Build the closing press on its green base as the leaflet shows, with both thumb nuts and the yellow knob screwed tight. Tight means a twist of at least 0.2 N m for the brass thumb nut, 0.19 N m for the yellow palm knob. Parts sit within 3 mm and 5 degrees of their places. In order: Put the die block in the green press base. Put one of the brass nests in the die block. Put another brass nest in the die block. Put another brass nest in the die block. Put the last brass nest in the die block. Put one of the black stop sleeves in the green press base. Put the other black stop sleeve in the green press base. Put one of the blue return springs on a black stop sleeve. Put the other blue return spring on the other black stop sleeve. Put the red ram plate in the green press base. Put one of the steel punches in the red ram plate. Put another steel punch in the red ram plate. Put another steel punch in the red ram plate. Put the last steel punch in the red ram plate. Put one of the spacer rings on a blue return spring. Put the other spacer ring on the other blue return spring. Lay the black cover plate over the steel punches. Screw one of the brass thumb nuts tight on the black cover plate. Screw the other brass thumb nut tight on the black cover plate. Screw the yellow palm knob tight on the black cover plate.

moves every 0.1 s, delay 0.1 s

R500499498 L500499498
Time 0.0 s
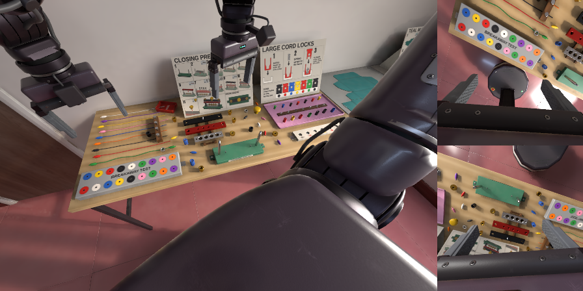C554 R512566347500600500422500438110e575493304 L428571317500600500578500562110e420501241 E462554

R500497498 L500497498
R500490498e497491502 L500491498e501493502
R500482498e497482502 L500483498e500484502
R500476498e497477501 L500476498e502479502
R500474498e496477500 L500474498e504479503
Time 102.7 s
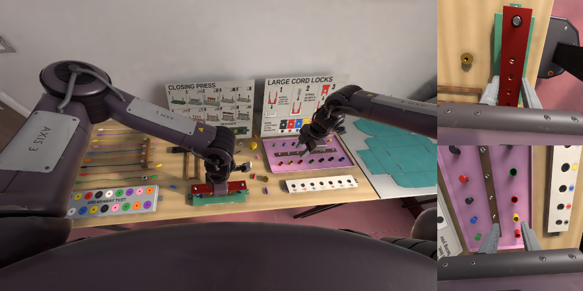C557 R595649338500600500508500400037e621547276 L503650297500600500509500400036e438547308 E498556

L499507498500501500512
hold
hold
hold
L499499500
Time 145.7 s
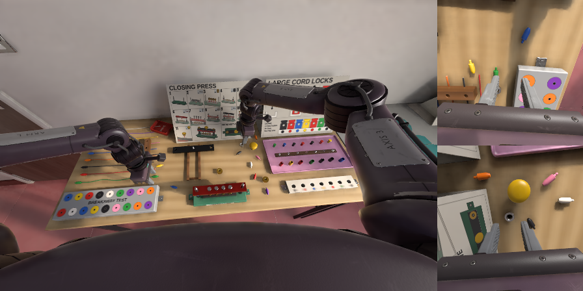C557 R534659363500600500508500400037e575556309 L429657311500600499508499400038e382550270 E498556

L468504512
L479503506
L490501503
L497499500
R501499499
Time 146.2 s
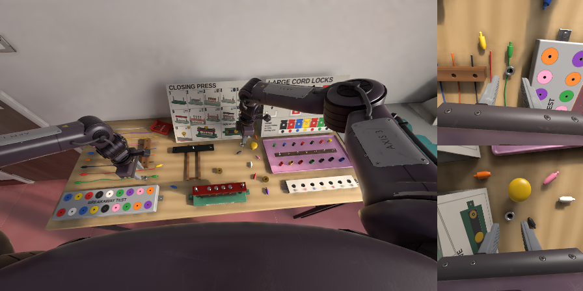C557 R534659363500600500508500400037e574557309 L416659316500600500508500400038e379550265 E498556

hold
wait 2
L502499500
R502499498 L503499500
hold
R502499499
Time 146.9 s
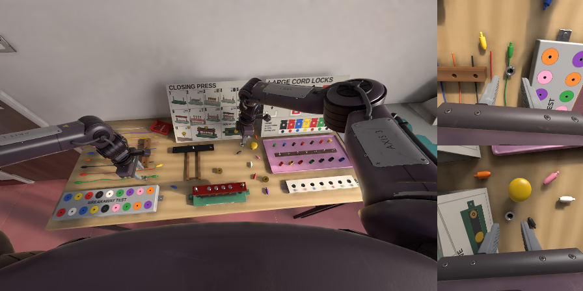C557 R534659363500600500508500400037e574556309 L416659316500600500508500400038e379550265 E498556

hold
hold
R501507498
R501516499
R501524499
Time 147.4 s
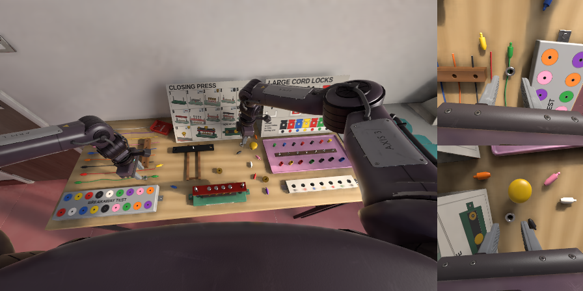C557 R534661364500600500508500400037e574557309 L416659316500600500508500400038e379550265 E498556

R501527499 L501499499
R501523498
R501515498
R501506499
R501501498
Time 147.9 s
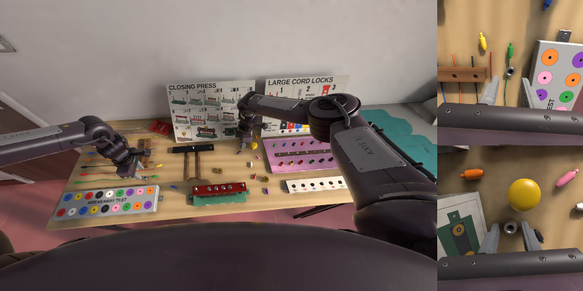C557 R534673363500600500508500400037e569565309 L416659316500600500508500400038e379550265 E498556

hold
R501499499501500500463
hold
R501499499500500500500
hold
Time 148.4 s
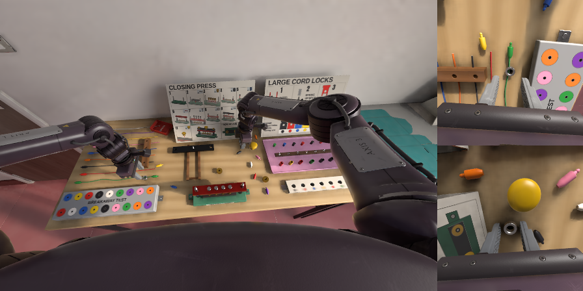C557 R534673364500600500508500400025e569565309 L416659316500600500508500400038e379550265 E498556

hold
hold
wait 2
R501487498
R501474498
R501464496
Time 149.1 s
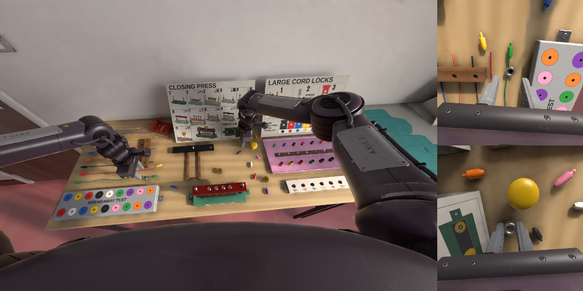C557 R534669364500600500508500400021e570564309 L416659316500600500508500400038e379550265 E498556

R500461490e513476501
R499467476e520478498
R497476460e527486494
R496482449e529490491
R495483444e526491491
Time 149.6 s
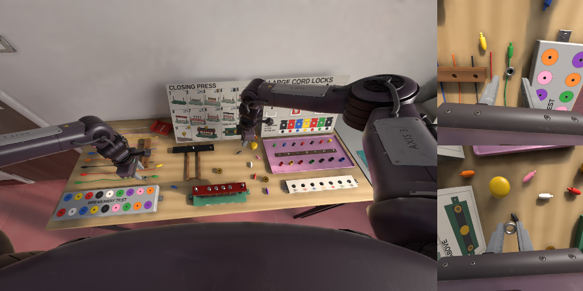C557 R533653351500600501508501400021e582553307 L416659316500600500508500400038e379550265 E498556

R494483441e522493491
R493483440e518495492 Le499503501
R494484440e513495493 Le499505500
R494485442e506487496
R494487445e503487498
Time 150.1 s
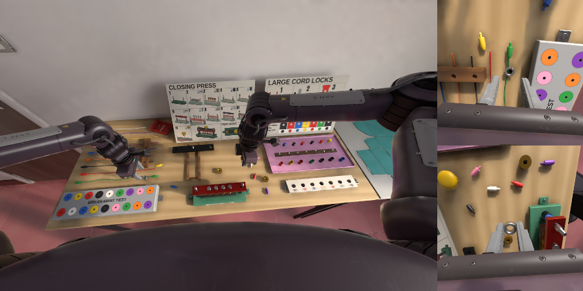C557 R529643320500600501508501400020e595548302 L416659316500600500508500400038e378551265 E498556

R495491448e499493500
R497496461
R498501475 L501499499
R499502487
hold
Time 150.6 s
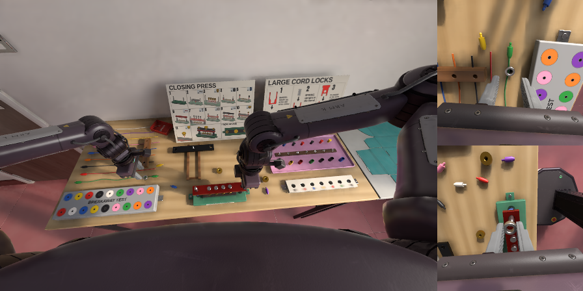C557 R527641299500600500508500400021e595545302 L416659316500600500508500400038e379551265 E498556

hold
R501500499
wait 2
R501500499
R500501499
R500503500
R500504500
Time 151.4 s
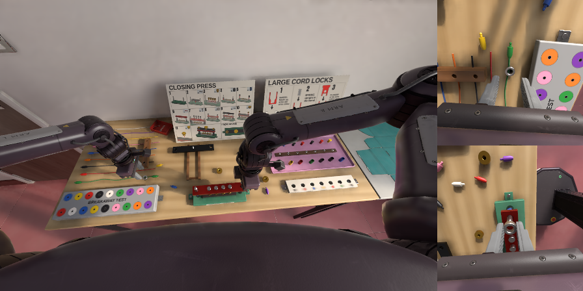C557 R526642299500600500508500400021e595546302 L416659316500600500508500400038e378551265 E498556

R501505499
R501505498
R501504499
R501504499
R501505499
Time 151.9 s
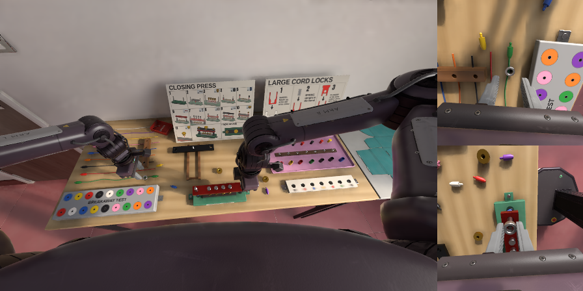C557 R526644299500600500508500400021e594547302 L416659316500600500508500400038e378551265 E498556

R501505499
R501504499
R501504499
R501505499
R501505499
